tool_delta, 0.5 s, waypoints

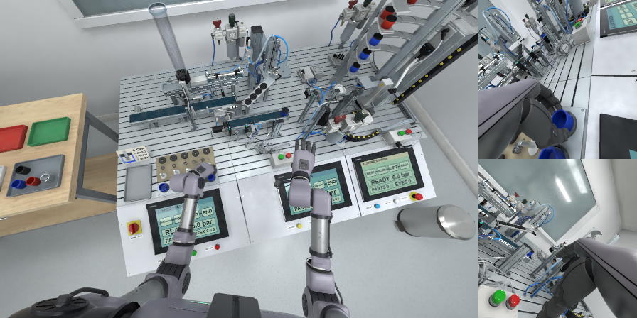R 255 675 281, 27 80 53, 11 -57 81, 96, tips 15 -12 123, 26 105 124, 5 106 125, -16 106 122, -40 102 103. L -150 850 233, 2 100 3, -60 3 -80, 33, tips 15 -23 124, 23 -71 125, 5 -71 125, -12 -43 56, -28 -40 51. Base. Camera 886, 0 93 36, 100 0 0

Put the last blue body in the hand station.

R500500500 L501500500500500500506t500504500i500496500m500496500r500500500l500500500 B500500500
